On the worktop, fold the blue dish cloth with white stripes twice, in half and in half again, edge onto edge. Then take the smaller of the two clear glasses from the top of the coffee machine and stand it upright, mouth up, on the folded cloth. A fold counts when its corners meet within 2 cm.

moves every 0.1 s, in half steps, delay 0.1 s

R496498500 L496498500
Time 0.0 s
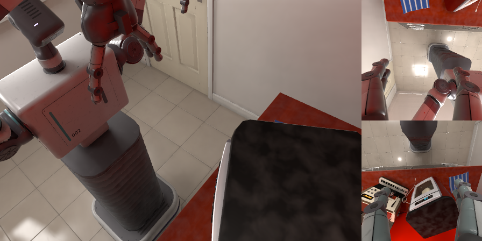C552 R466580343500600500565500576126t500425646i512574647m488574647e382567342 L505594438500600500435500424126t500575645i512426647m488426647e455580504

R496510502500496500500t500506500i500494500m500494500 L505508493
R499530508500490498500t500512500i500489500m500489500e488500475 L519528484500496500500
R503552512500484498500t500511500i500489500m500489500e483504449 L538552472500494500500
R505572516500478496500t500509499i500490499m500490499e488512431 L557572465500494500500e550514493
R508588519500474496500t500507500i500489500m500489500e495522418 L570582457500492500500e567522490
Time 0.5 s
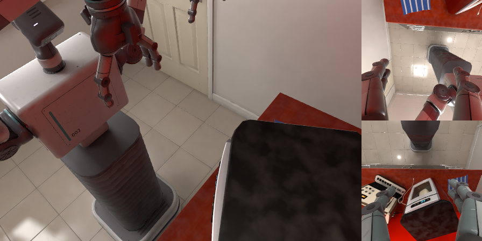C552 R467588346501600500558500581108t500437646i512562647m488562647e380567337 L511602435500600500437500422126t500575645i512426647m488426647e458580503

R510594521500472496500t500506500i500489500m500489500e508536415 L574586453500490498500
R510594525500472496500t500506500i500488500m500488500e511536427 L574584451500490498500
R506594526499472494500t500506500i500489500m500489500e510526451 L570582451500492498500
R505592528499472494500t500507500i500489500m500489500e507518469 L568576456498492498500
R507592530500472496500t500508500i500488500m500488500e514520479 L566576458498492498500e567524464
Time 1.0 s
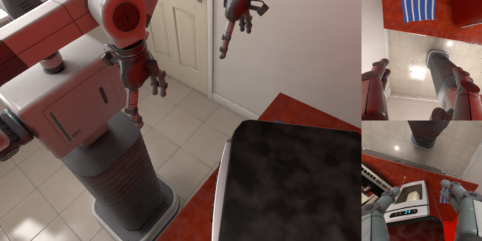C552 R471614352505600499536499593081t500447646i512545647m488545647e380574318 L532625422499600501443500418126t500575645i512426647m488426647e473583496

R513588527500472496500t500509500i500488500m500488500e522520482 L568576456500492498500e569528460
R520588524500472496500t500509500i500488500m500488500e529524483 L570584451500490498500
R520588520500472496500t500509500i500489500m500489500e529524485 L570584449500490498500e555520445
R514596519500470496500t500510500i500494500m500494500e529526485 L572584451498492498500e563534446
R510586519500474496500t500512500i500496500m500496500e527524487 L570578457498492498500e557536447
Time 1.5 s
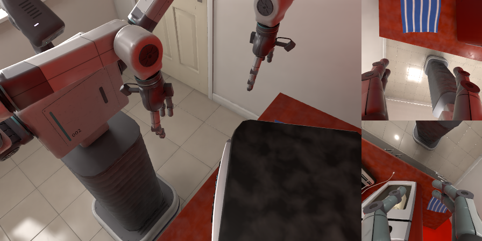C552 R476639358508600500510499599050t500460646i512528647m488528647e385580313 L551648410499600501450500413126t500575645i512426647m488426647e489588484

R506574522500476496500t500512500e525522492 L567572462498492496500e549530441
R502558520500482496500t500504499i500495499m500495499 L553558469500494496500e537524446
R501538514500488496500t500509497i500491498m500491498 L534534479500496498500e529524463
R499518508500492498500t500504499i500498499m500498499 L517514486e518518480
R496506502t500501501i500503501m500503501
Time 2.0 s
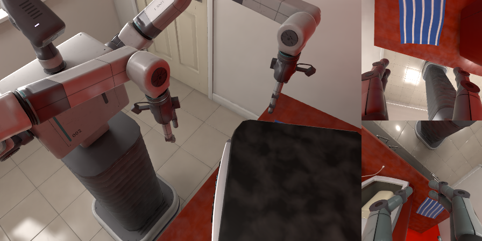C552 R478655363510599501493500600029t500474644i512520646m488520646e390584312 L566664402499600501455500411126t500575645i512426647m488426647e501596471

R496498500i500505501m500505501 L498496498
hold
hold
hold
L496496500
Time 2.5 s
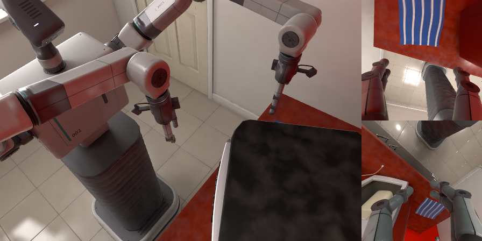C552 R478655363510599501492500600034t500473646i512525647m488525647e391585311 L566664401500600500455500411126t500575645i512426647m488426647e502597470

R496494498 L494494501
R494494499 L494492501
hold
hold
hold
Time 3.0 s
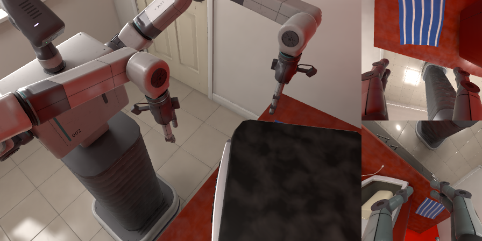C552 R478655363510599501492500600034t500473646i512525647m488525647e391585311 L566664401500600500455500411126t500575645i512426647m488426647e502596470

L496498498
R496504500e514532481 L495504492e503508492
R496516500e528568457 L497516490e505518489
R498530496e534592451 L497530492e507530491
R500540496e536602455 L500538496e506538495
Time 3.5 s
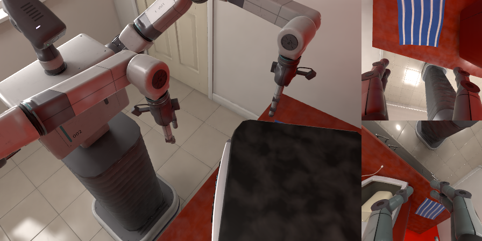C552 R478658363510599501492500600034t500473646i512525647m488525647e393591307 L566666400500600500455500411126t500575645i512426647m488426647e502598469

R498548498e537606461 L498548500e508546499
R498550500e535602465 L498550502e508548499
R496548502500500500500e532594473 L496546502e510548499
R494546503e528586477 L496542500e510548497
R496540500e526580482 L496538498500500500500e510548497
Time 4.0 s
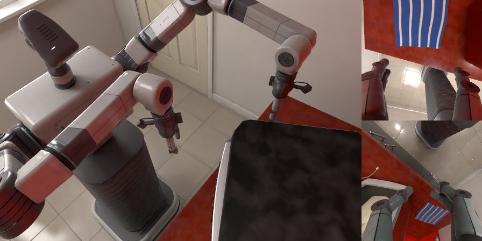C552 R478671363510599501492500600034t500473646i512525647m488525647e401617296 L566680400500600500455500411126t500575645i512426647m488426647e504609470

R498540498e526578482 L496540498e510548497
R498542498e527578484 L496540500e510548497
R496546500e529582483 L496544500e512550499
R496540500e527574485 L498540500e512548497
R496538500e527572487 L496538500e512548497
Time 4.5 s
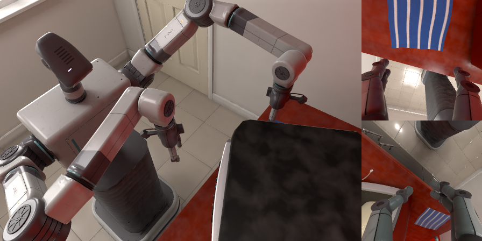C552 R478684362510599501492499600034t500473646i512525647m488525647e408638291 L566693399500600501455500411126t500575645i512426647m488426647e505622471

R496538500e527572487 L496536500e510550499
R496540500e529576487 L496538500e512552499
R496542500e529578487 L496540500e512552499
R496538500e529572489 L496536500e510550499
R496540502e531580491 L494538503e510554499
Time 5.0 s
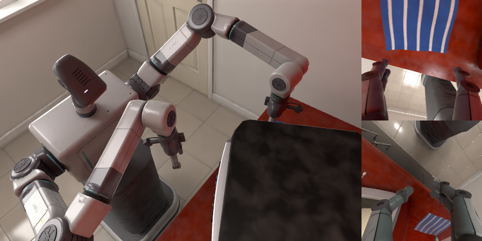C552 R478695362510599501492500600034t500473646i512525647m488525647e414657288 L566704399500600500455500411126t500575645i512426647m488426647e507634473

R496538502e535582491 L494536503e510556501
R494530501e535578493 L494528503e510556501
R494516501e530562497 L496512502e508544501
R494504503e520540502 L494498501e504522500
R494496505e510518503 L492492501500500498500e502504496
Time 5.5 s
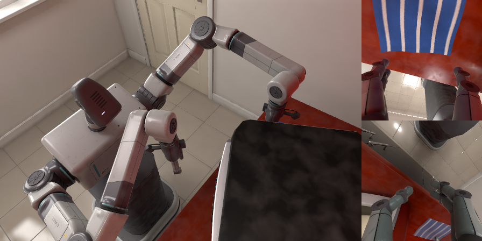C552 R478703362510599501492499600034t500473646i512525647m488525647e423676286 L566712400500600500455500411126t500575645i512426647m488426647e508648475

Le503498492
hold
R498502498500500500500
L502502498
L514520499
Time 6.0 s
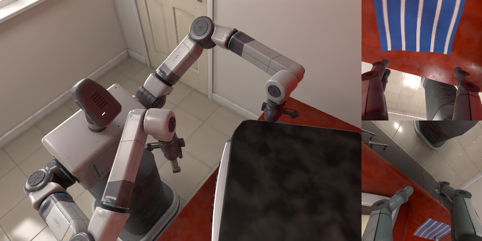C552 R478703363510599501492500600034t500473646i512525647m488525647e424678286 L566711400501600500455501411126t500575645i512426647m488426647e508649476

L532548497
L546572494500500502500
L549578491
L537566493
L520548494
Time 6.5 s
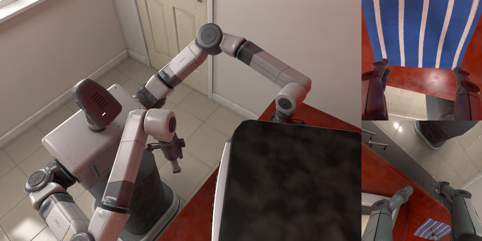C552 R478703363510599501492500600034t500473646i512525647m488525647e424678286 L576727399499600501455500411126t500575645i512426647m488426647e514653470

L506534497
L498530500
L496520500
L496508500
hold
